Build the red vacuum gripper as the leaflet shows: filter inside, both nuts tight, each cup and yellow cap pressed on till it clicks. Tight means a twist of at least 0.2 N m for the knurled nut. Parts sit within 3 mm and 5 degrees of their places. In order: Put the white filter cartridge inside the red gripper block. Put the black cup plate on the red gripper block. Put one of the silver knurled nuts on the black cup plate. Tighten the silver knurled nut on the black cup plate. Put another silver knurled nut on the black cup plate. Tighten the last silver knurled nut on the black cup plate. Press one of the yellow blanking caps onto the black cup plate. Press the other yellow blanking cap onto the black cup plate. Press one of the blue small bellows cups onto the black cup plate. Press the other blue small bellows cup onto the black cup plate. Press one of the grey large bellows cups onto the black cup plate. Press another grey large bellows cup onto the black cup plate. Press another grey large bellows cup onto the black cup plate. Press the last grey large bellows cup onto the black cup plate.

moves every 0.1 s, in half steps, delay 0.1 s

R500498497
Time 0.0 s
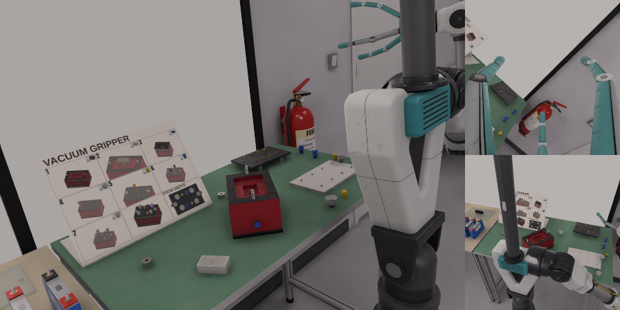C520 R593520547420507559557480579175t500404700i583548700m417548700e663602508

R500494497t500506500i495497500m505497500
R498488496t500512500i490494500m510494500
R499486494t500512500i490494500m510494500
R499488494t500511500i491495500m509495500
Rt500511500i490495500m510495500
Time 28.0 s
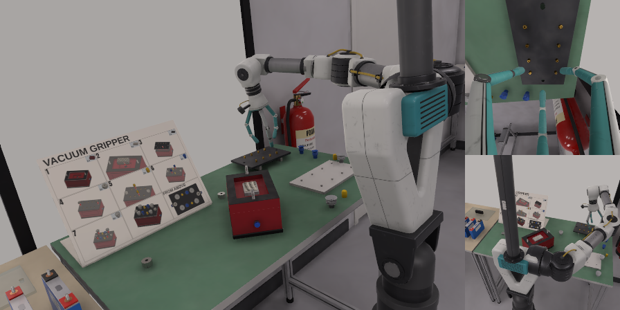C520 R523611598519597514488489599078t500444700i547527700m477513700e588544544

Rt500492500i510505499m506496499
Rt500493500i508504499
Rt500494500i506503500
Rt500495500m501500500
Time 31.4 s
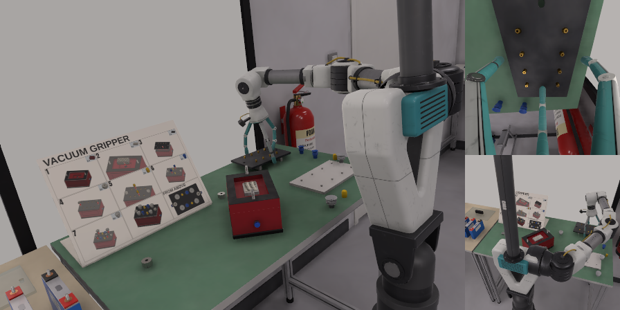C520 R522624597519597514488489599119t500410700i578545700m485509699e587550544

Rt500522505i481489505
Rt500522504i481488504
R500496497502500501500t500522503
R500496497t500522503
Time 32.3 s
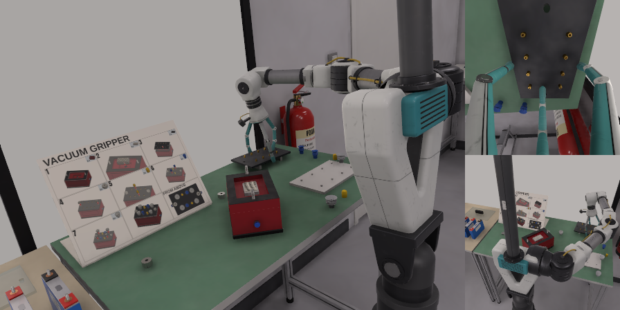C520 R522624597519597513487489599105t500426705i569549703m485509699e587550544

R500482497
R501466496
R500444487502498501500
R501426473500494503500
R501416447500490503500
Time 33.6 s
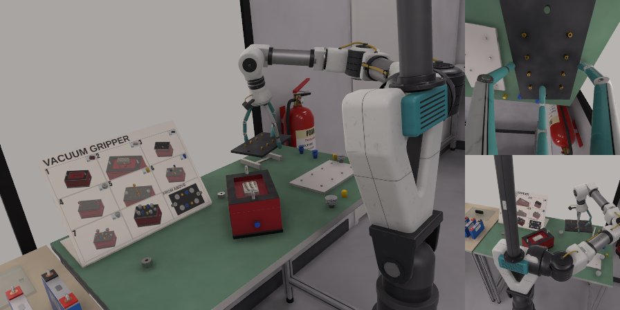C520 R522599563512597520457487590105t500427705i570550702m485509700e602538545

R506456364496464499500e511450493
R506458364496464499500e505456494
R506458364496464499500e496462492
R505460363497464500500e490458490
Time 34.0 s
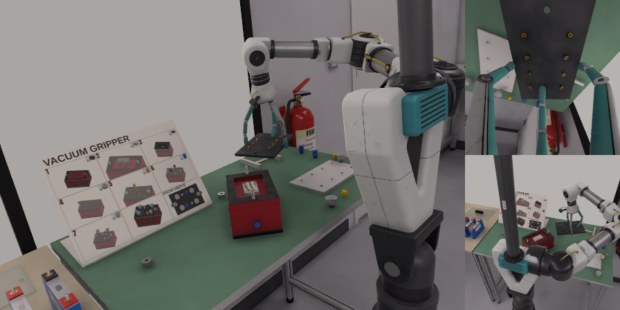C520 R522593544509597521442488580105t500427705i570550702m485509700e602531544

R505460366497466500500e489454488
R505458366497464500500e480456487
R505458366497464500500e473462486
R505462366496464499500e463470486
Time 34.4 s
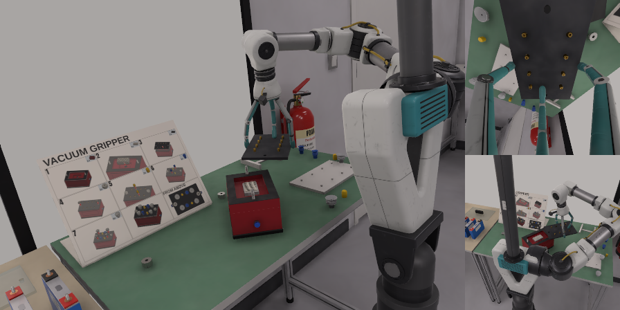C520 R522587520504597523425488565105t500427705i570550702m485509700e598522541

R504470370496466499500e457472483
R504488380497472500500
R504508393497476500500
R502528417497484500500
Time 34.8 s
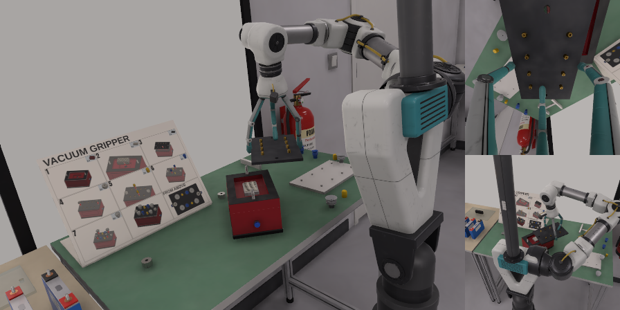C520 R522584499500597523414488550105t500427705i570550702m485509700e589518539

R502540443497490500500
R502544466497494500500
R502538481
R500524490
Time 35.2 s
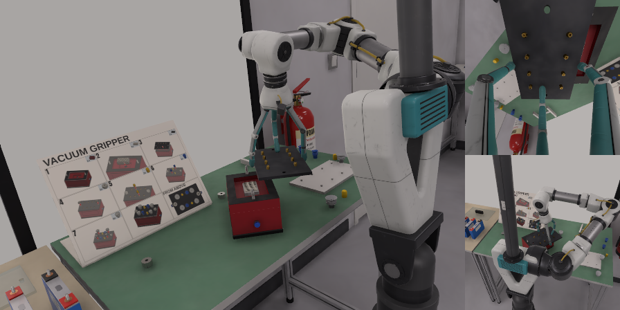C520 R522591490498597522411488544105t500427705i570550702m485509700e584520538

hold
hold
hold
R501494496497500500500
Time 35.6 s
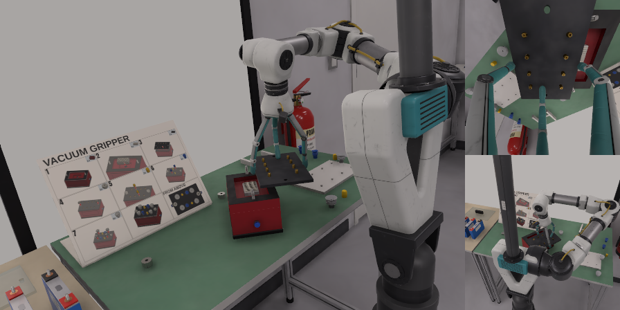C520 R522593490498598522411489544105t500427705i570550702m485509700e583521539

hold
R493494497
R477494497498500499500
R456496498
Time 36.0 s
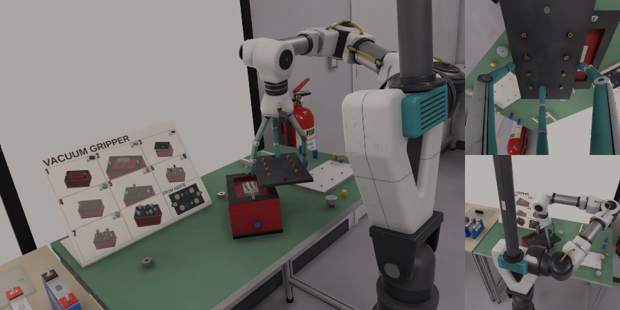C520 R521593490498598521411489544105t500427705i570550702m485509700e583522539

R434496499497500497500
R420498497497500497500e450502483
R417498498497500497500
R426498497
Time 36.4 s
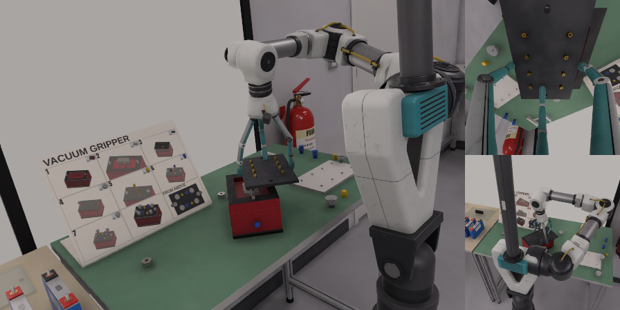C520 R510594490500598520411491544105t500427705i570550702m485509700e574522536

R441500496498500499500
R458502497
R476502498
R488502498
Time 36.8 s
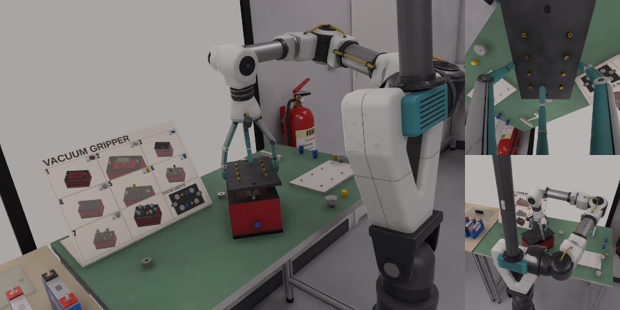C520 R501595490501598520411492544105t500427705i570550702m485509700e568523533

R497502497
R501504496
R501504496
R501506496
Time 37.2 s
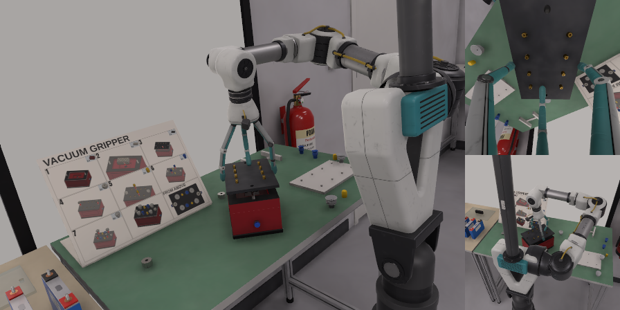C520 R501596490501598520411492544105t500427705i570550702m485509700e568523533

R500506497
R501504496m500500499
hold
Rm500501498
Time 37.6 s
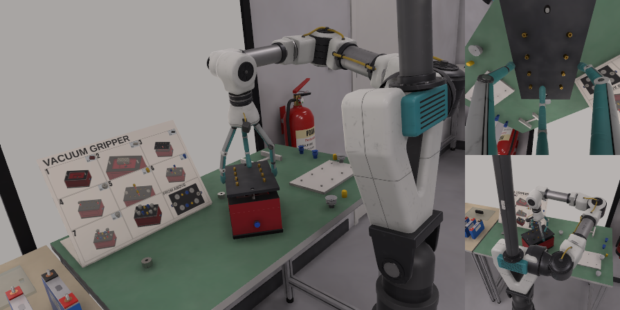C520 R501598490501598520411492544105t500427705i570550702m485509700e567524534

hold
hold
Rm500500501
R500496497
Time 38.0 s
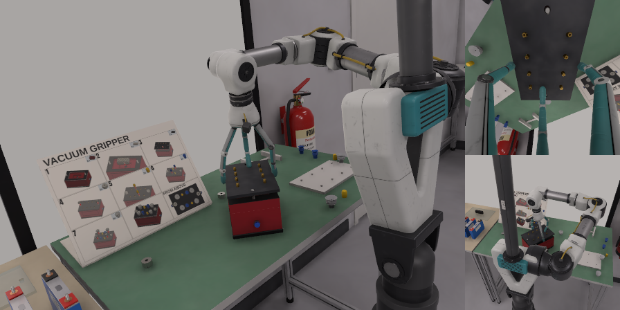C520 R501598490501598520411492544105t500427705i570550702m485509698e567524534

R500502497
R500510497
R501516496
R499518494
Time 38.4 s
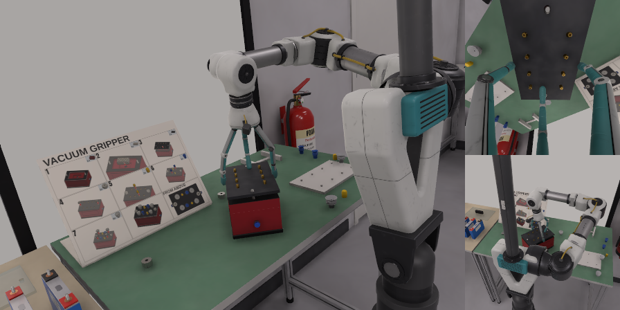C520 R501600490501598520411492544105t500427705i570550702m485509699e567525534

R499514494
R498512496
hold
R501500496
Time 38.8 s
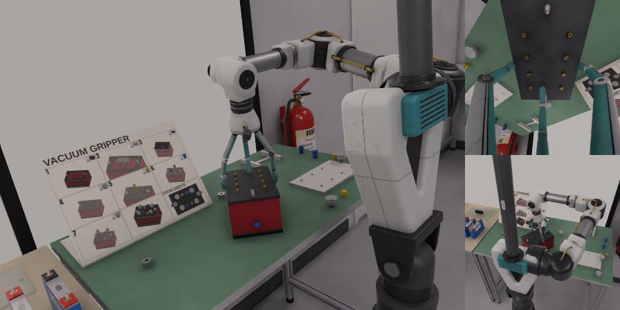C520 R501603490501598520411492544105t500427705i570550702m485509699e567527534

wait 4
R501496496
hold
hold
Rt500491496i503502500
Rt500494496i501501501
Rt500494496i500499502
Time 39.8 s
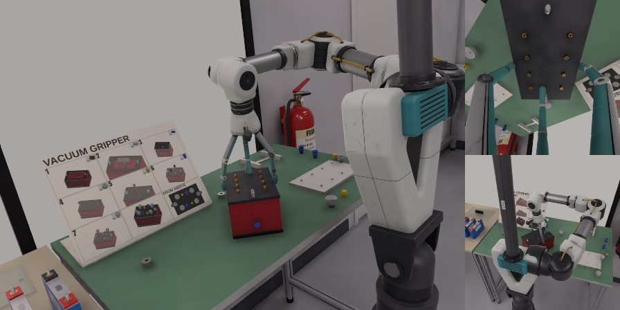C520 R501603490501598520411492544108t500424703i571552702m485509699e567527534

R501500498t500488495i501499501
R501502498t500490498i504500500
Rt500494499i508502498
Rt500500501i510504497
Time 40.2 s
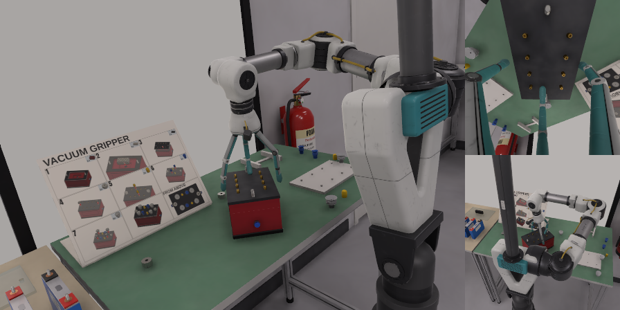C520 R501603490501598519411492544119t500411698i575553703m485509699e567527534

Ri507502497
Ri505498498
Ri504496498
Ri502497499
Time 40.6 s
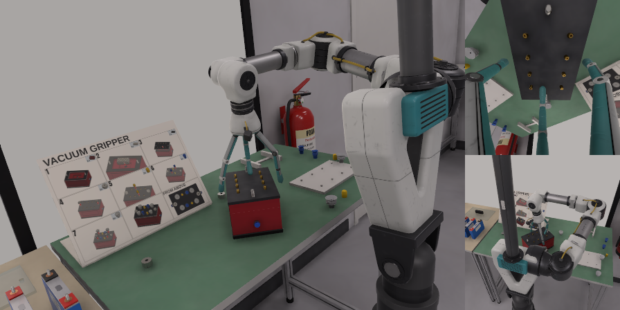C520 R501603490501598519411492544124t500412699i584553700m485509699e567527534

hold
hold
R500492497
R500486497
R500476497i501499499
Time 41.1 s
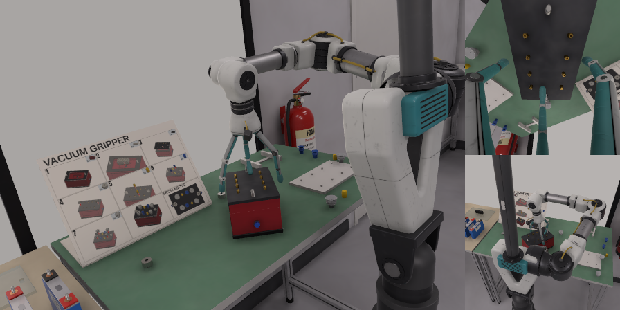C520 R501603490501598519411492544124t500412699i585551699m485509699e567527534

R500468497
R500460497
R500456497
R500466497
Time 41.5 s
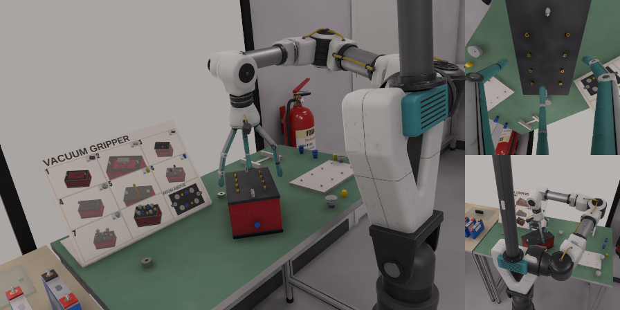C520 R501597490501598519411492544124t500412699i586550698m485509699e568524534

hold
hold
hold
hold
R500478497t500506500i493495501m483509500
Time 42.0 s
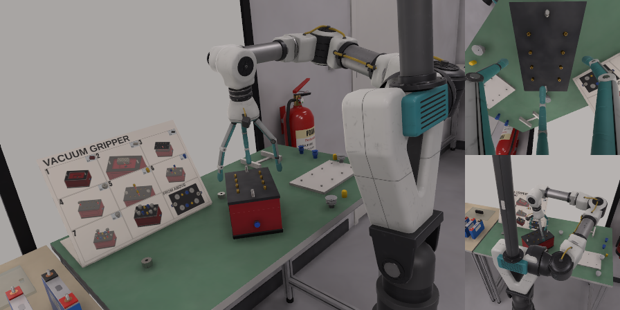C520 R501595490501598519411492544124t500412699i586550698m485509699e568523534

R500456497t500512500i488492501
R500428497t500513500i488492501e510460490
R501406496t500512500i489494500
R501386496502502501500t500513500i489494500m499501500e521428481
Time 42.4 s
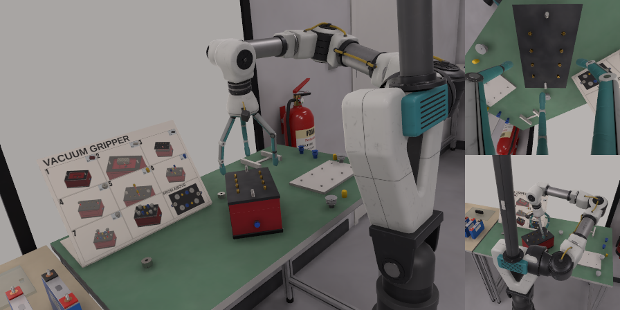C520 R501587490501598519411492544117t500426699i572542699m468518699e569518532

R501372496498502506500t500513500i489494500e533418478
R503372497495502519500t500513500i489494500e557430492
R507384498491504531500t500513500i489494500e579456510
R510396500486510540500t500512500i489494500
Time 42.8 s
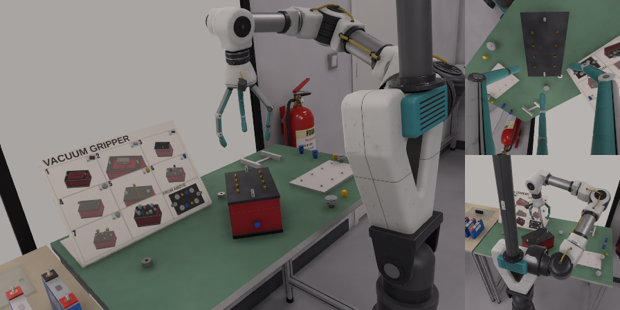C520 R501567490495598518412487545094t500443699i558534699m468519699e577506530

R510402500485516542500t500512500i489494500
R507392501485524534500t500512500i489494500
R500376500487532523500t500505500i490494500
R485368509489538514500t500505500i490494500e517450475
